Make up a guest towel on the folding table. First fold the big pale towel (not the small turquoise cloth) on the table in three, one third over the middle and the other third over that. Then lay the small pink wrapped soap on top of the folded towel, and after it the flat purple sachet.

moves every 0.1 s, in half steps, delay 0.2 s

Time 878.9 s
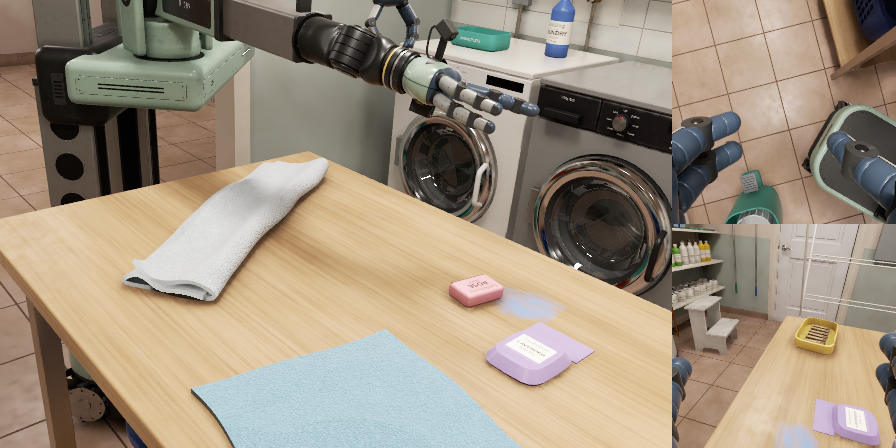C524 R559556460580516442443486419126t500425645i512574647m488574647e495545515 L539569658514594468408500461060t500539645i512462647m488463647e507518683

R501552502e500556500 L500552500e502554499
R499550502e498554499 L499550502e502554499
R499552502e498556499 L499554502e501556498
R500554500e498558499 L501556502e502556501
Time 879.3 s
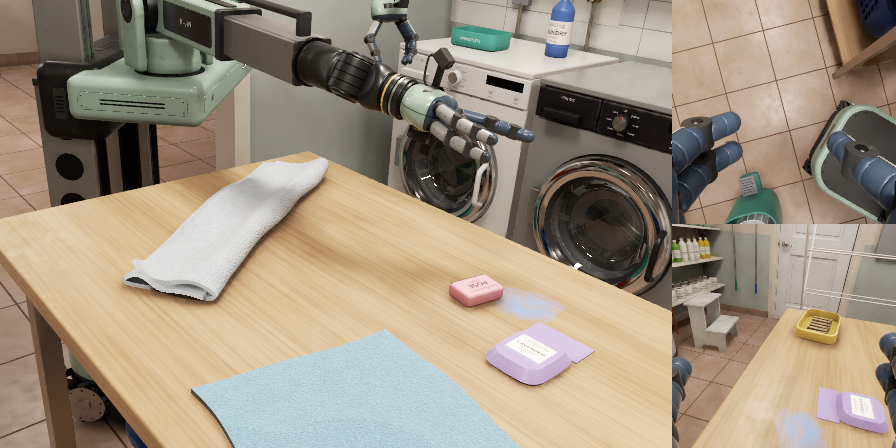C524 R560565460580516442443487419126t500425645i512574647m488574647e496554515 L539578658514594468408500461060t500539645i512462647m488463647e507527683

R500550500e501554498 L501552502e502552501
R500548500e501552498 L501548502e502550499
R499550502e498554499 L500550500e502552499
R499546502e500550500 L500548500e501550498
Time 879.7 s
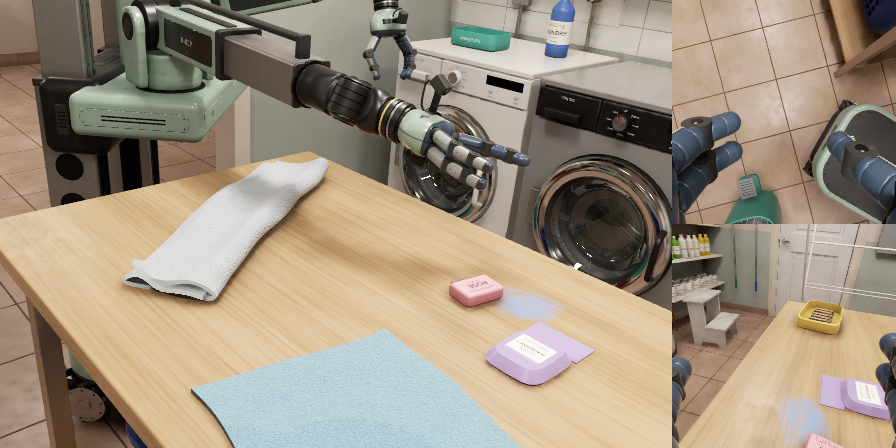C524 R560574460580516442443487419126t500425645i512574647m488574647e496563515 L539587658514594468408500461060t500539645i512462647m488463647e507535683

R499548502e500552500 L500550500e501552498
R499552502e500556500 L499554502e501556498
R499554502e500558500 L499554502e502556501
R502552501e501556498 L499552502e502554501
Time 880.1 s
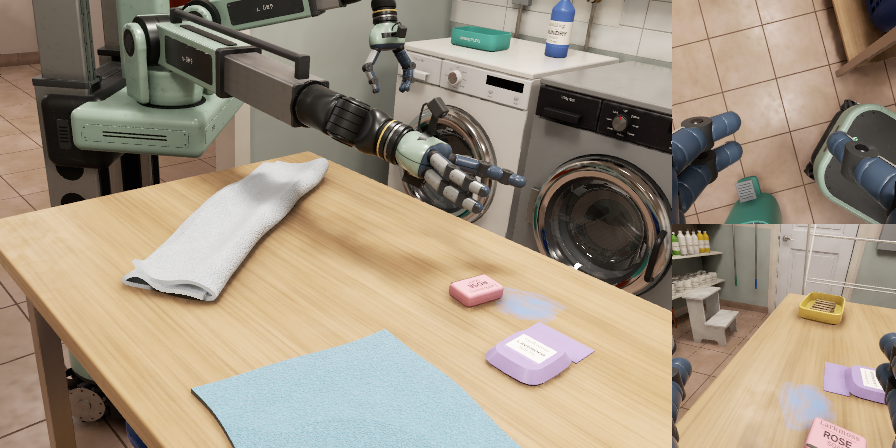C524 R559582460580516442443486419126t500425645i512574647m488574647e495571515 L539595658514594468408500461060t500539645i512462647m488463647e507544683

R502548501e501552498 L499550502e501552498
R502550501e501552498 L500550500e500552500
R499552502e498556499 L500552500e502554499
R499550502e498552499 L500550500e500552500
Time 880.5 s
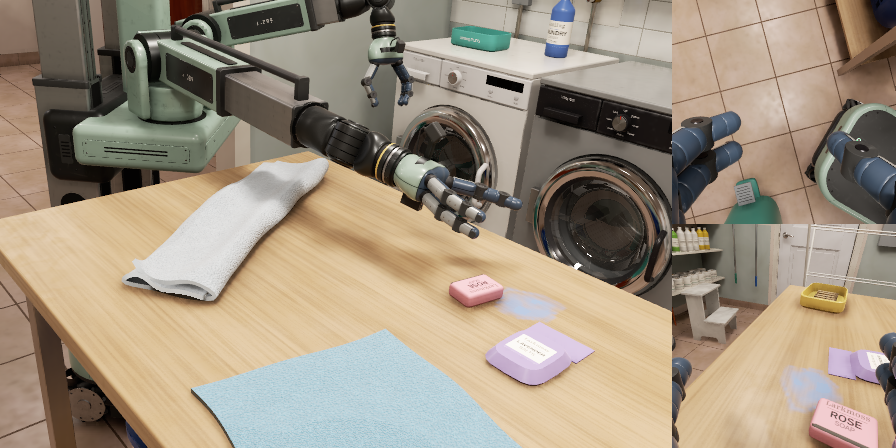C524 R560590460580516442443486419126t500425645i512574647m488574647e496579515 L539603658514594468408500461060t500539645i512462647m488463647e507552683

R499540502e498546499 L499542502e502546499
R500528500e498534499 L499530502e502534501
hold
hold
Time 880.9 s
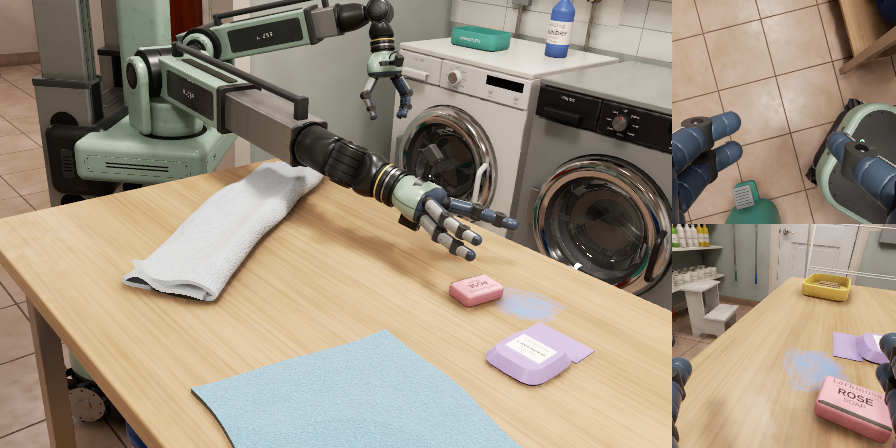C524 R560598460580516442443486419126t500425645i512574647m488574647e496587515 L539611658514594468408500461060t500539645i512462647m488463647e507560683

R499500502
hold
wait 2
R499508502
R499518502
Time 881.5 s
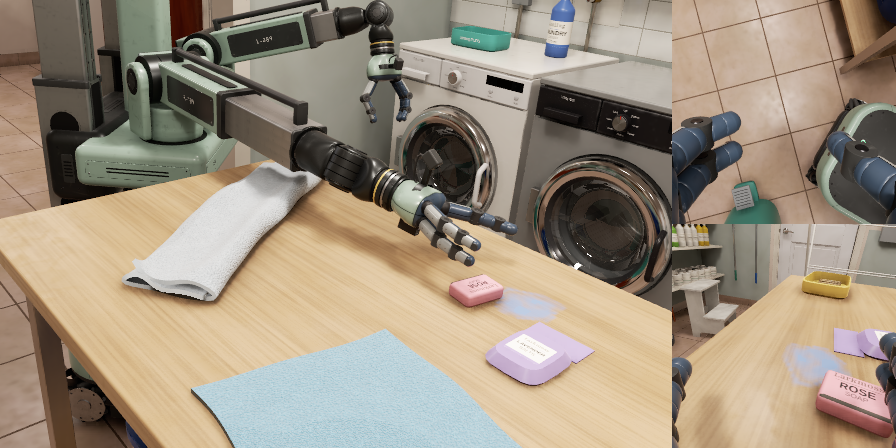C524 R559598460580516442443486419126t500425645i512574647m488574647e495587515 L539611658514594468408500461060t500539645i512462647m488463647e507560683

R498526501
R498530501499498498500
R498524501
R498518501
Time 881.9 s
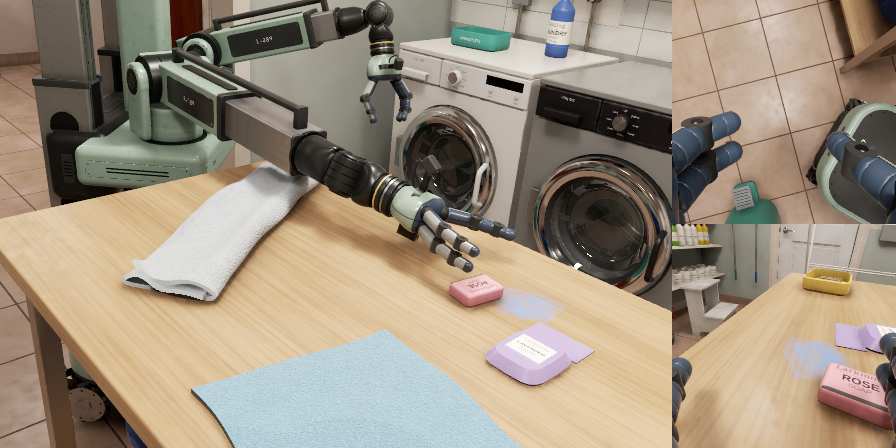C524 R559602460580516442443486419126t500425645i512574647m488574647e495591515 L539611658514594468408500461060t500539645i512462647m488463647e507561683

R499510502500500500500
hold
R500500500
hold
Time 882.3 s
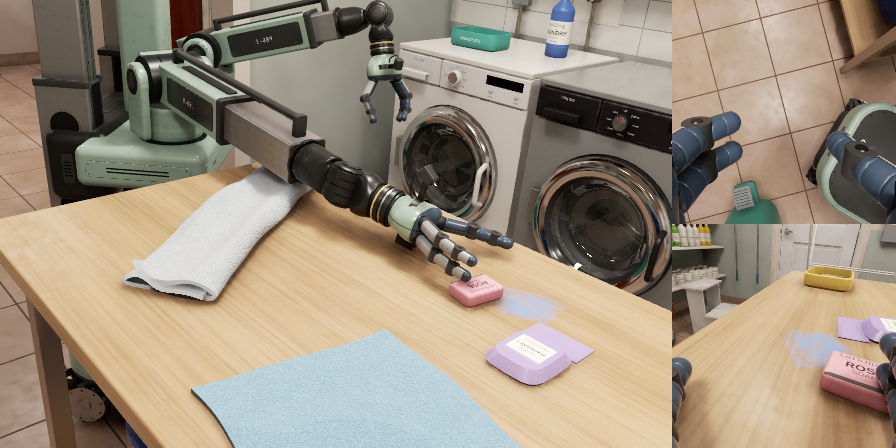C524 R559604460580515442444487418126t500425645i512574647m488574647e495593515 L539611658514594468408500461060t500539645i512462647m488463647e507561683

hold
hold
hold
R499498502
hold
hold
hold
R499500502
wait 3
R500500500
hold
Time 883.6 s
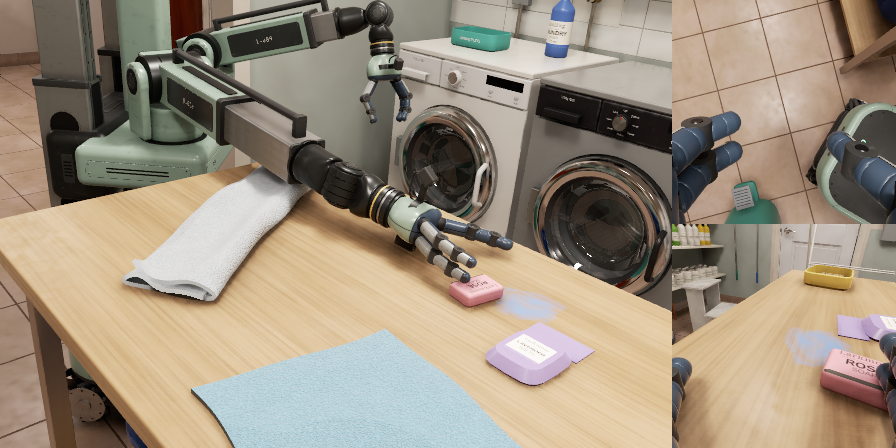C524 R559605460580516442444487418126t500425645i512574647m488574647e495593515 L539611658514594468408500461060t500539645i512462647m488463647e507561683

hold
hold
hold
R499500502
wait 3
R500500500
hold
hold
R502500501
R513500500
R525500499500498500500
R540500500502496501500
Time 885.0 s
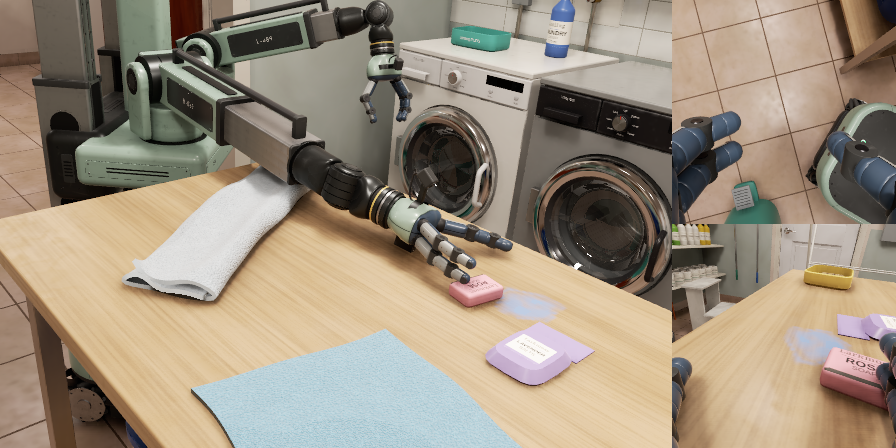C524 R559605460580516442444486418126t500425645i512574647m488574646e495594515 L539611658514594468408500461060t500539645i512462647m488463647e507561683

R552500499502494499500m500498501
R559498499502494499500
R563500498501494498500m500496502
R564500497500494500500
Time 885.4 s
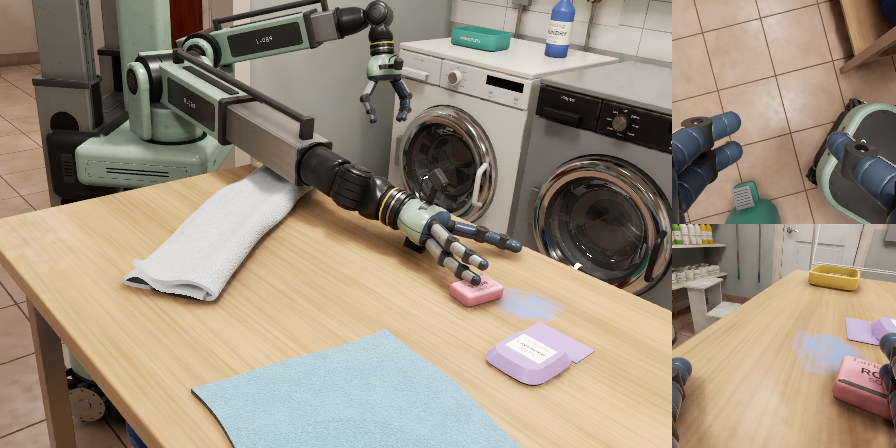C524 R565605460581516444445486417126t500425645i512574647m488577646e501594513 L539611658514594468408500461060t500539645i512462647m488463647e507561683

R565500493500494500500m500495502
R562500488502494501500m500495502
R558500482502494499500
R546498479m500499500
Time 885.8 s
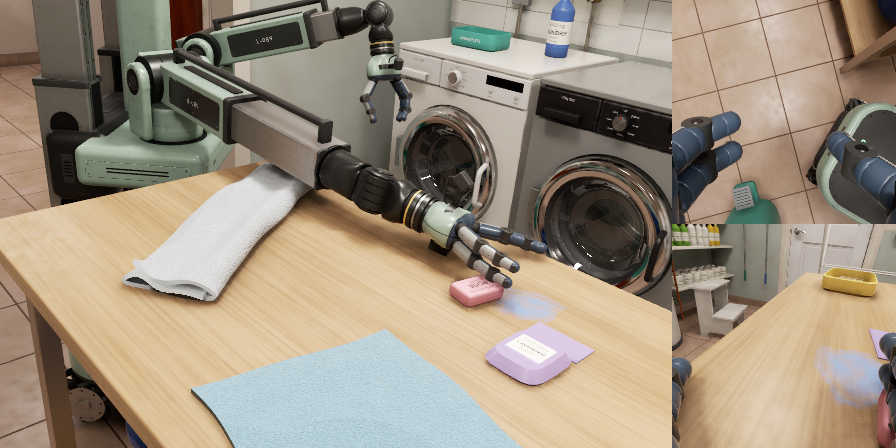C524 R575605459583516446448486416126t500425645i512574647m488574647e509594510 L539611658514594468408500461060t500539645i512462647m488463647e507561683

R532496483m500502499
R518498489
hold
hold
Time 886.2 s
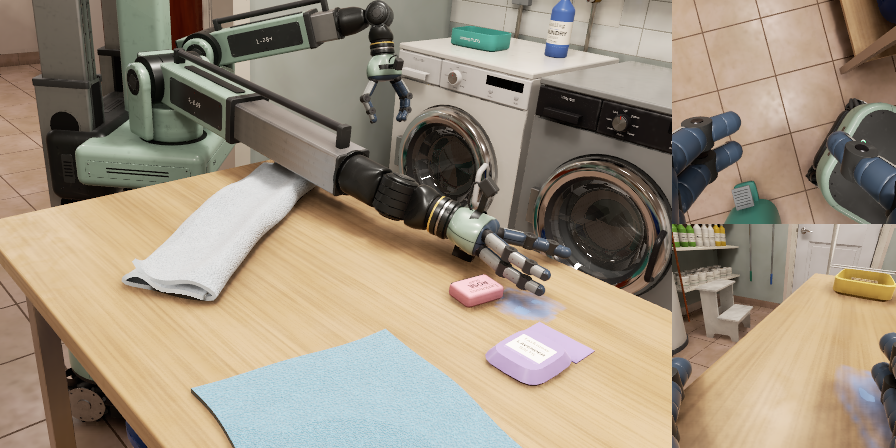C524 R582606456584516448449487415126t500425645i512574647m488572647e514594506 L539611658514594468408500461060t500539645i512462647m488463647e507561683

hold
hold
R488484498499502502500t500511501i500488500m500489500
R474472496501506502500t500513500m500488500
R452464494501510502500t500511499i500490499m500489499
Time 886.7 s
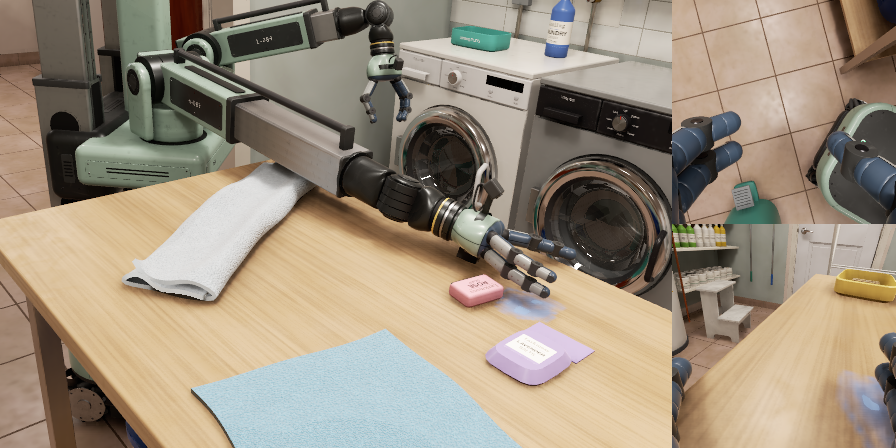C524 R583606455584516448449487415126t500426645i512574647m488573647e515594506 L539611658514594468408500461060t500539645i512462647m488463647e507561683

R433466494503514503500t500507499i500490499m500490499
R418474494503516505500t500506500i500489500m500489500
R409482495505516506500t500506500i500488500m500488500
R407492497505518506500t500506500i500490500m500495500
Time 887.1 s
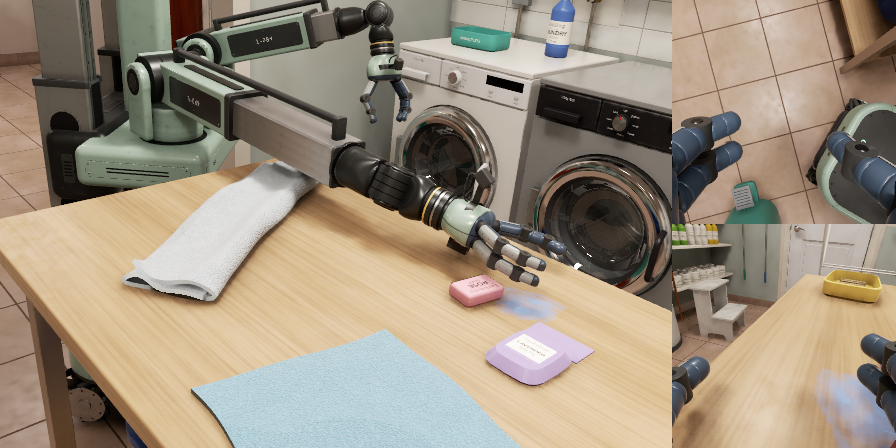C524 R575601454581518444445487417101t500440645i512558647m488557646e508589508 L539611658514594468408500461060t500539645i512462647m488463647e507561683

R405498496505518506500t500507500i500495500m500495500
R406502494505518506500t500508500i500497500m500496500
R408506493505518506500t500499500i500498500m500497500
R412516486503518505500t500505501i500491500m500492500
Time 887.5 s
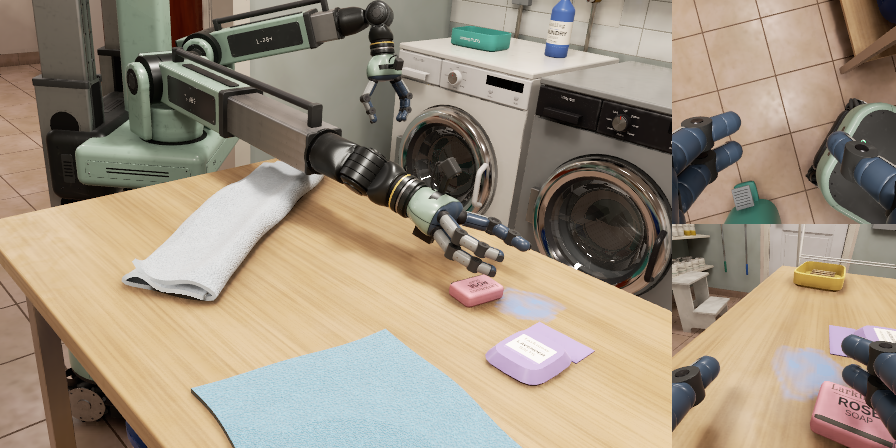C524 R560600453575522437438487422083t500448645i512547647m488549647e498586512 L539611658514594468408500461060t500539645i512462647m488463647e507561683

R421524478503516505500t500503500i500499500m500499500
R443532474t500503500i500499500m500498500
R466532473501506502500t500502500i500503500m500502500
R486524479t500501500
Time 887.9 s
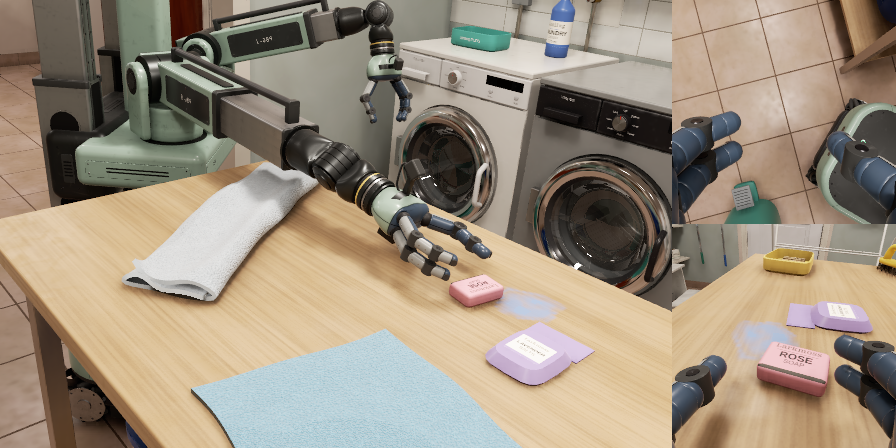C524 R546603451568525431432487428074t500452646i512543647m488544647e490588513 L539611658514594468408500461060t500539645i512462647m488463647e507561683

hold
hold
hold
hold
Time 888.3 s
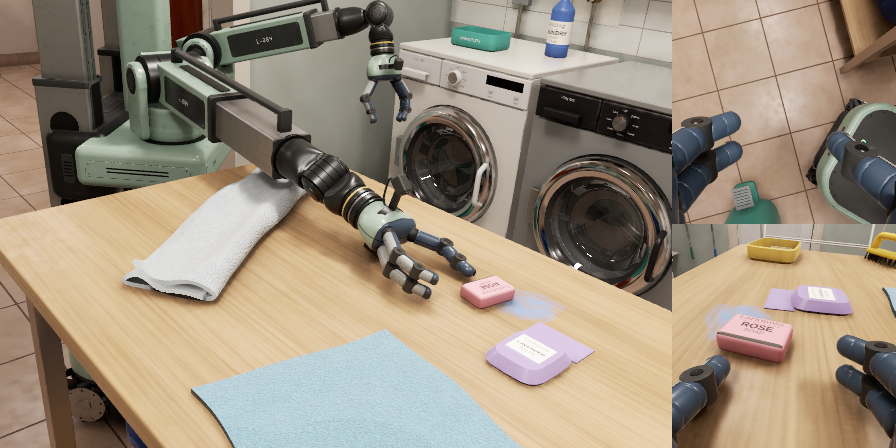C524 R544607447567526430431487429075t500453646i512545647m488545647e489590511 L539611658514594468408500461060t500539645i512462647m488463647e507561683

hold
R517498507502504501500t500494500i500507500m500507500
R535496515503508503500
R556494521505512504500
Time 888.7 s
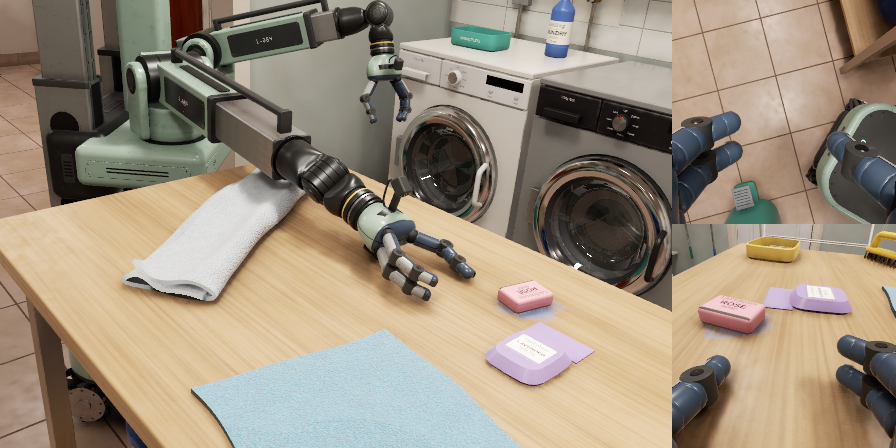C524 R543607447566526430430487429075t500453646i512545647m488545647e489590511 L539611658514594468408500461060t500539645i512462647m488463647e507561683

R568494523505516504500
R575494515505518504500
R577494503503518503500
R571496480502516501500
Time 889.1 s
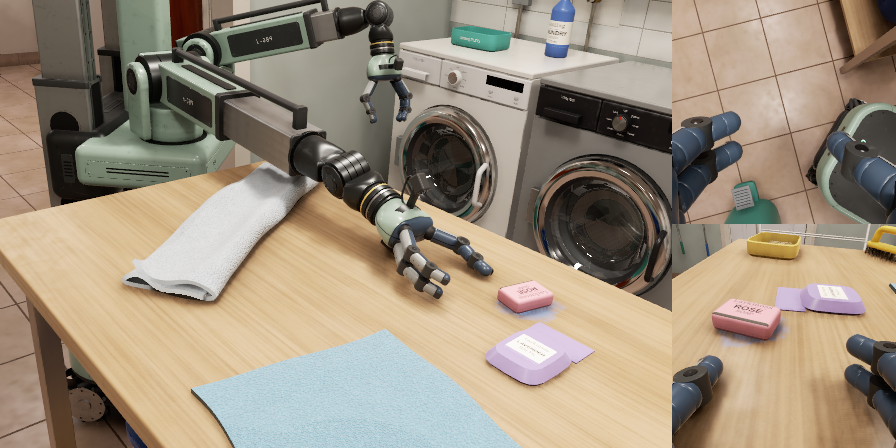C524 R552607450561529427426487433087t500447646i512551647m488552647e501588515 L539611658514594468408500461060t500539645i512462647m488463647e507561683

R563498465500512500500
R548498458500508500500
R536498465
R520498477
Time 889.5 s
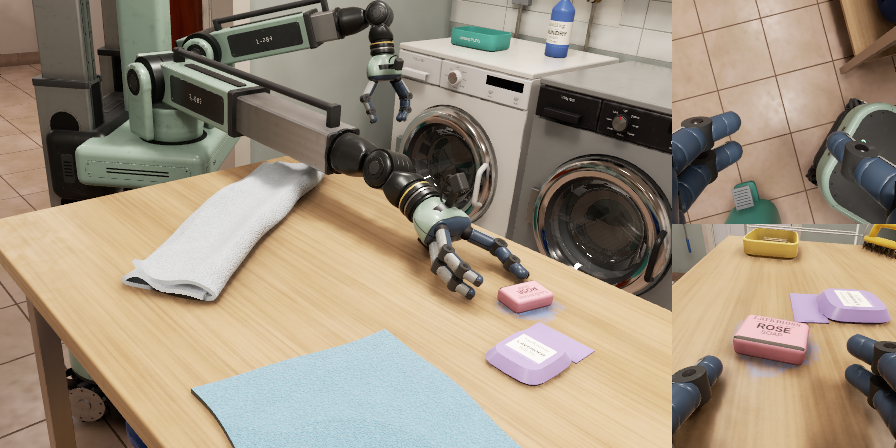C524 R563607447555531422421488439087t500447646i512551647m488552647e513588512 L539611658514594468408500461060t500539645i512462647m488463647e507561683

R510498488500502500500
hold
hold
hold
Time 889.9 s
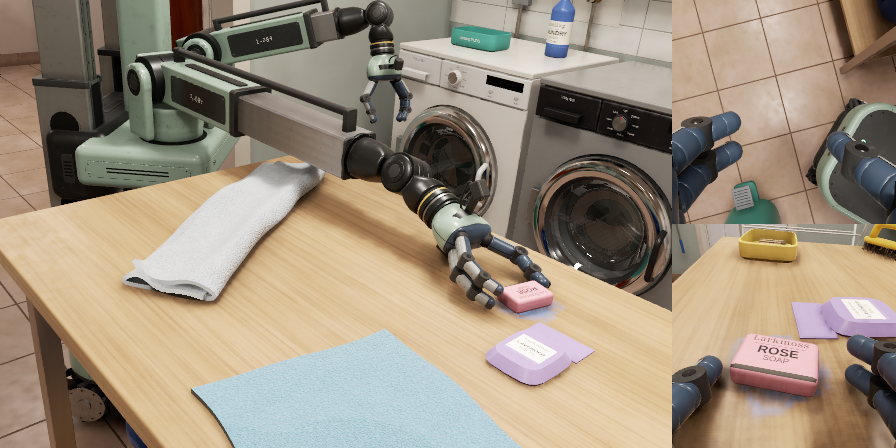C524 R566607443554531421421487441087t500447646i512551647m488552647e516588509 L539611658514594468408500461060t500539645i512462647m488463647e507561683

hold
Rt500507500i500494500m500494500
Rt500513500i500488500m500488500
Ri500488500m500488500
Ri500488500m500488500
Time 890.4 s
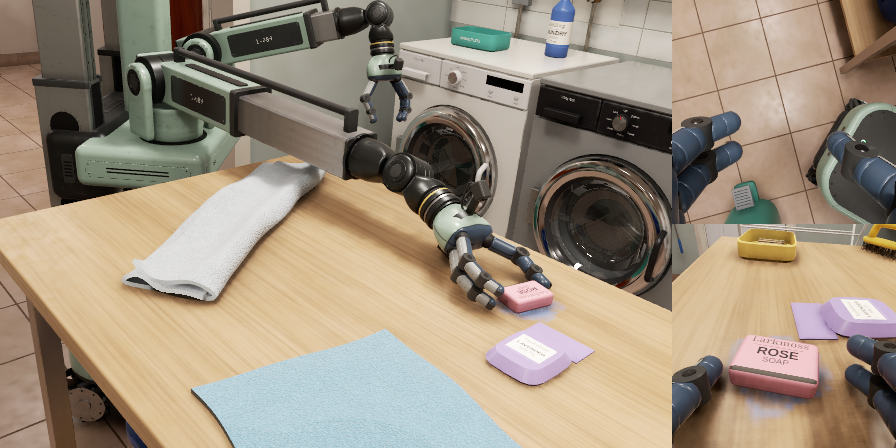C524 R566607443554531421420487441081t500451646i512549647m488549647e516588509 L539611658514594468408500461060t500539645i512462647m488463647e507561683

Rt500503500i500488500m500488500
Rt500503500i500489500m500489500
Rt500503500i500495500m500501500
Rt500501500i500500499m500499500
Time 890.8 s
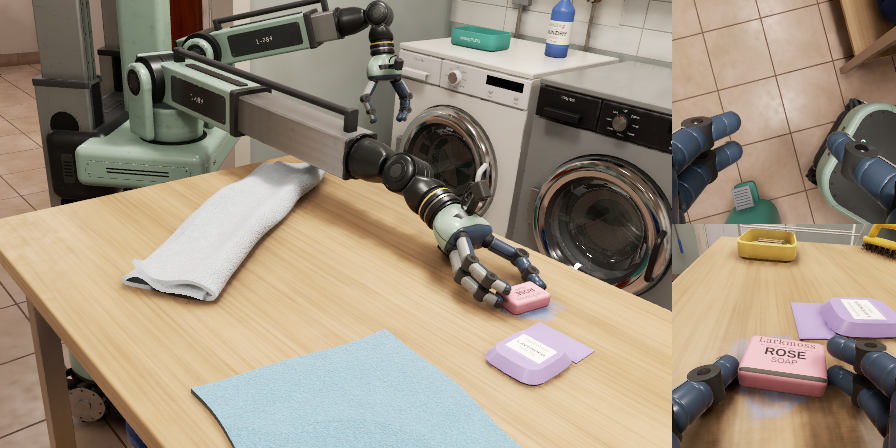C524 R566607443554531421420487441058t500459646i512534647m488535647e516588509 L539611658514594468408500461060t500539645i512462647m488463647e507561683

Rt500507499i500497499m500494499
Rt500513498i500492498m500487498
Rt500517497i500489498m500484497
Rt500515497
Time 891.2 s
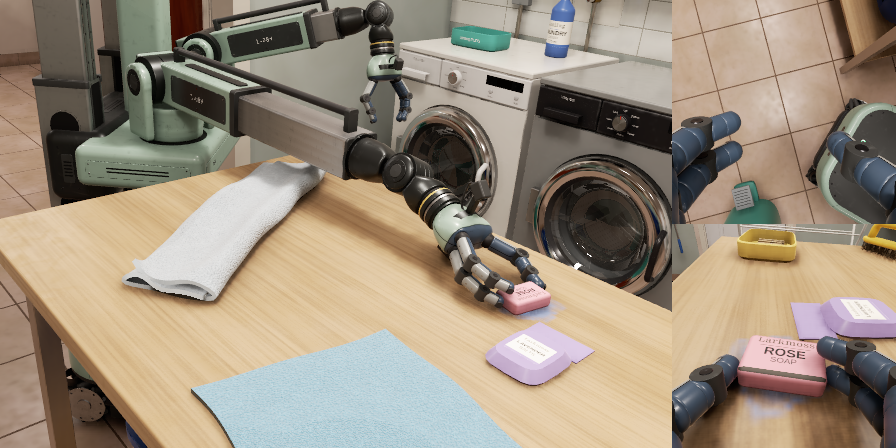C524 R566607443554531421420487441053t500461646i512528646m488536647e516588509 L539611658514594468408500461060t500539645i512462647m488463647e507561683

Rt500517496i500492498m500480496
Rt500516497m500479496
hold
Ri500498500
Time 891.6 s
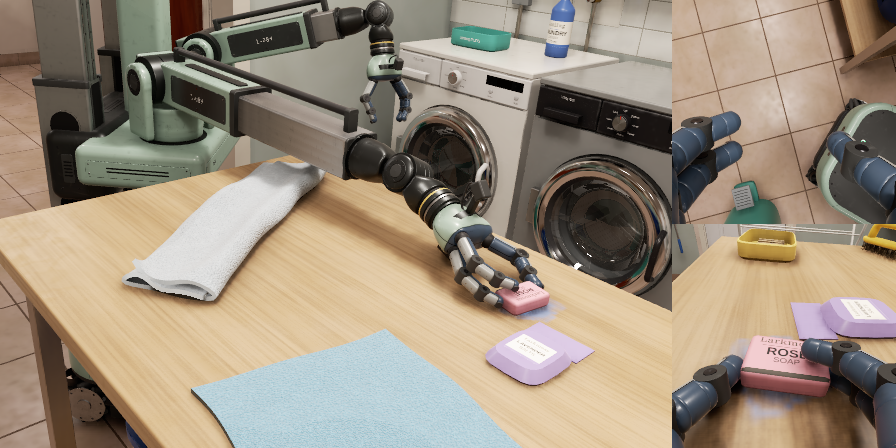C524 R566607443554531421420487441046t500464645i512518643m488537647e516588509 L539611658514594468408500461060t500539645i512462647m488463647e507561683

hold
R497496503
R490494512500498500500
R478490523500494500500
R465486538500484500500
R454484547500476500500
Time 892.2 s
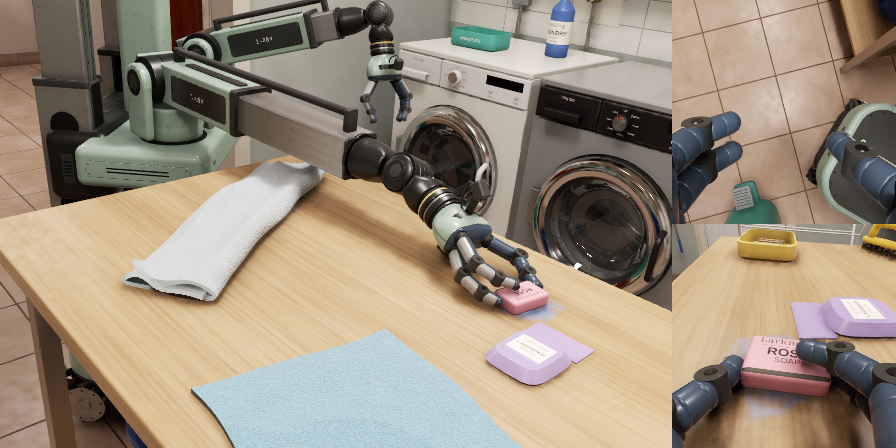C524 R566607444554531422421488440045t500464645i512516643m488537647e515587510 L539611658514594468408500461060t500539645i512462647m488463647e507561683

R449484549500468500500
R450486547500462500500
R452488542500456500500
R456490541499450498500
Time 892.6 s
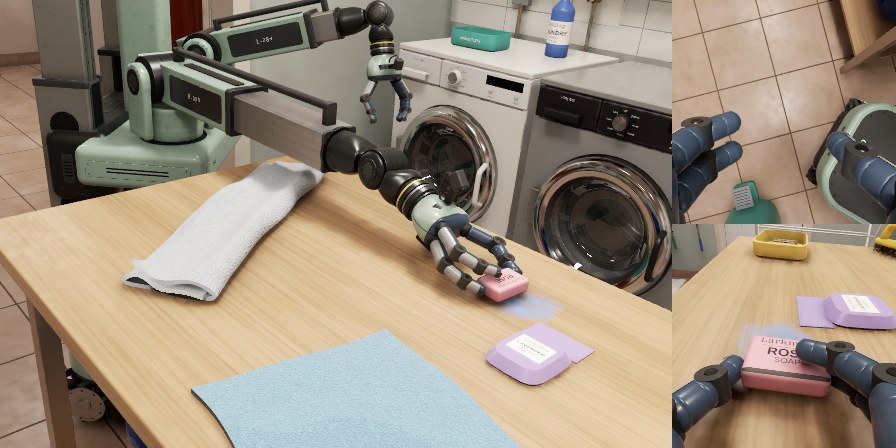C524 R559605451563531429429488431045t500464645i512516643m488537647e502586513 L539611658514594468408500461060t500539645i512462647m488463647e507561683

R459494538499446498500
R462496534499442498500
R466500529499440498500
R469504526499440498500
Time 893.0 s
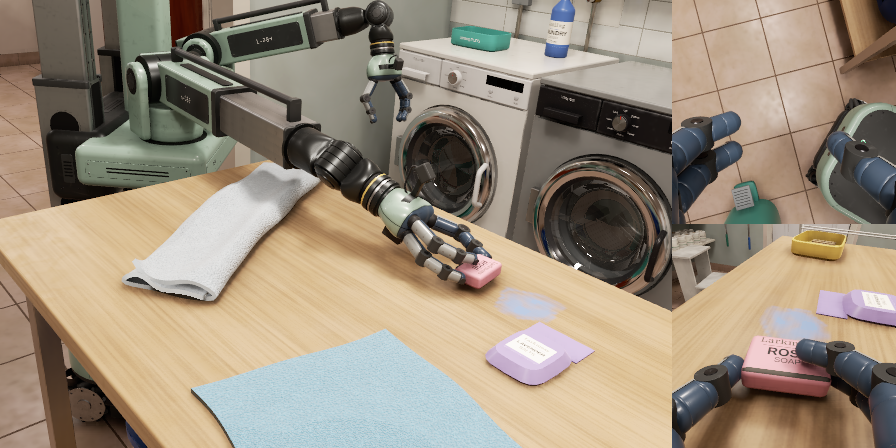C524 R552605457579532448449488415045t500464645i512516643m488537647e488585509 L539611658514594468408500461060t500539645i512462647m488463647e507561683

R473506521499444498500
R476506516499448498500
R483506509500456500500
R486504506500464500500
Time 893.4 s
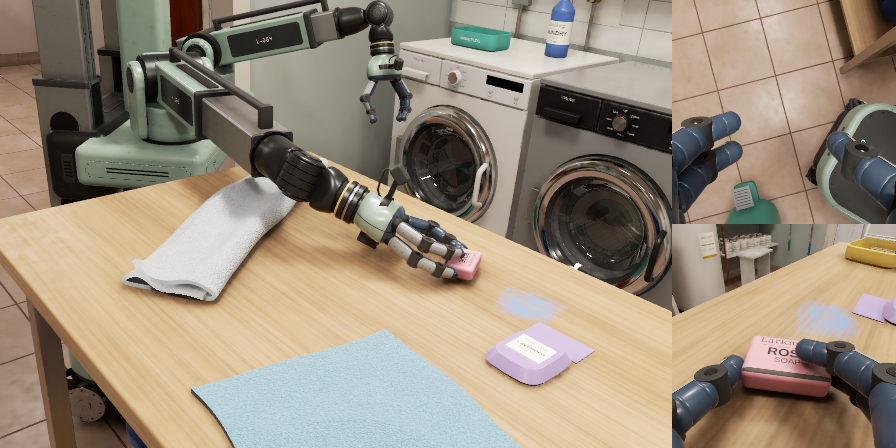C524 R547606462592531474477488403045t500464645i512516643m488537647e479587498 L539611658514594468408500461060t500539645i512462647m488463647e507561683

R493502504500474500500
hold
hold
hold
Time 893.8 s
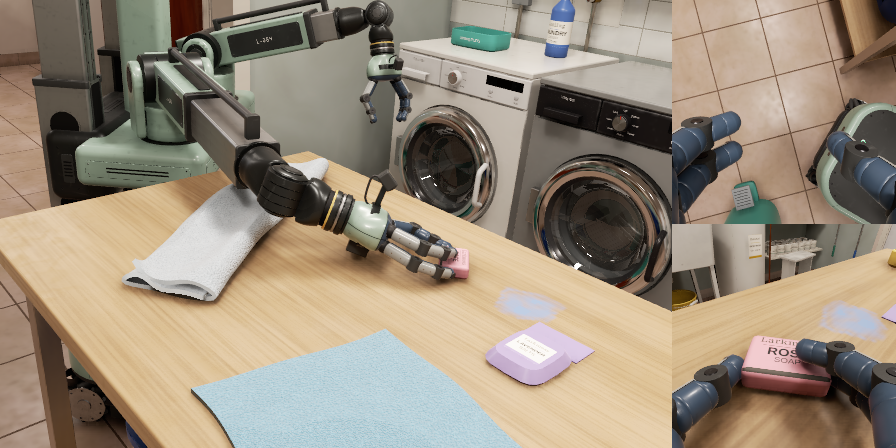C524 R545607463595530492496487401045t500464645i512516643m488537647e477588490 L539611658514594468408500461060t500539645i512462647m488463647e507561683

hold
Rt500513498m500479496
Rt500506499m500491499
Rt500499500m500501500
Rt500498500i500503500m500503500
Rt500496500i500505500m500504500
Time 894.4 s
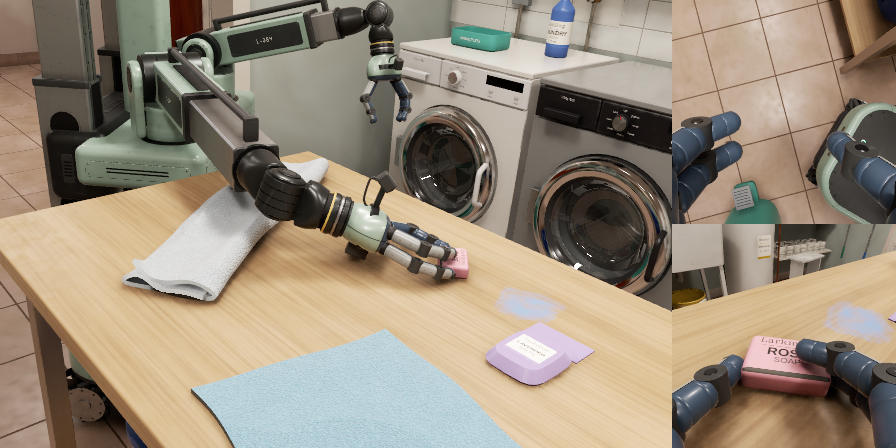C524 R545607463595530494497488401046t500464645i512516643m488538647e477588490 L539611658514594468408500461060t500539645i512462647m488463647e507561683

Rt500488500i500523502m500512499
Ri500525503m500510499
Rt500495500i500521502m500504499
Ri500511501m500498500
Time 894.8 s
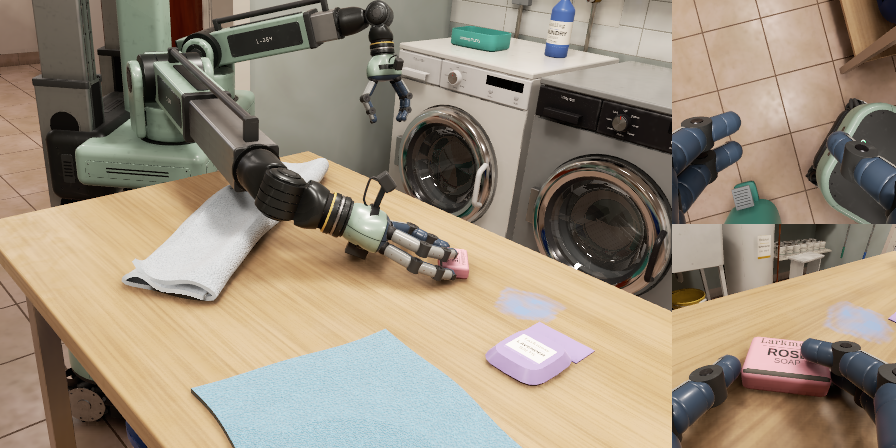C524 R545607463595530494497488401064t500456645i512528645m488545647e477588490 L539611658514594468408500461060t500539645i512462647m488463647e507561683

Ri500505500
hold
hold
Ri500501500
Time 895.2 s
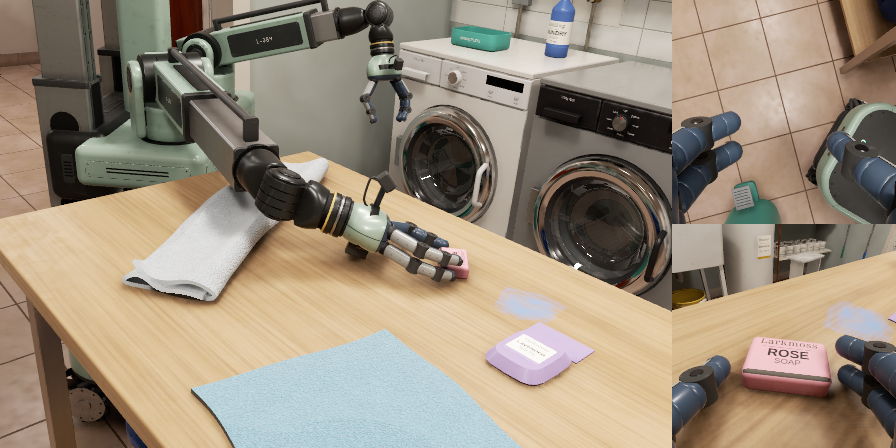C524 R545607463595530494497488401075t500454645i512545646m488546647e477588490 L539611658514594468408500461060t500539645i512462647m488463647e507561683

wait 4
R498488501500502500500
R493474502500506500500
R492460506499524502500
R493454510501546504500
R497460518503564505500
R500470519502576507500
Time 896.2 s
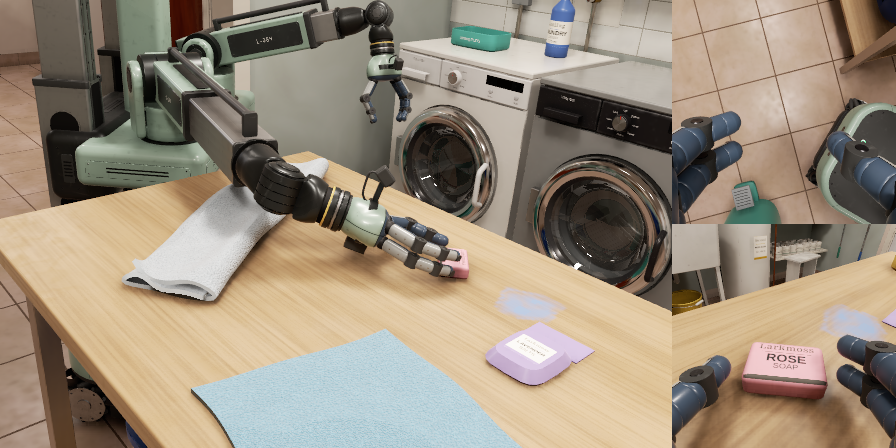C524 R544603463594531487491488401075t500454645i512545646m488546647e476583496 L539611658514594468408500461060t500539645i512462647m488463647e507561683

R505480518501576504500
R507486517499572504500
R508488515497566503500
R510490516497560503500
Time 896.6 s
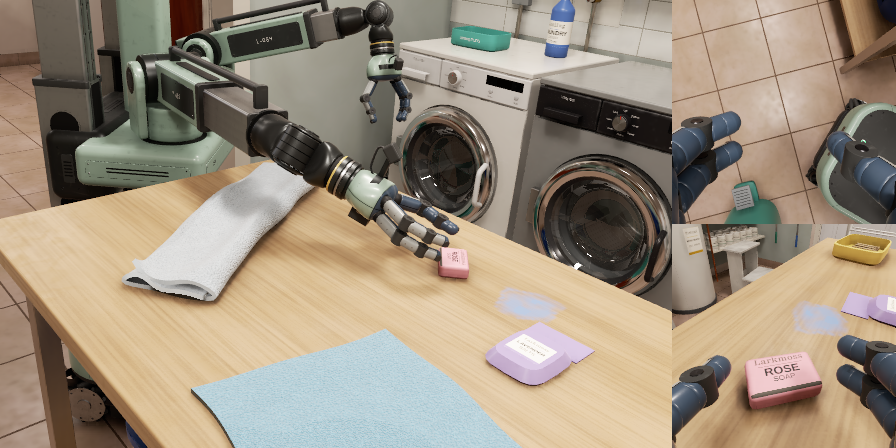C524 R544600465581535454455488412075t500454645i512545646m488545647e482579517 L539611658514594468408500461060t500539645i512462647m488463647e507561683

R512490514496556501500
R514492515496554501500
R515494513494556500500
R517498512492562500500
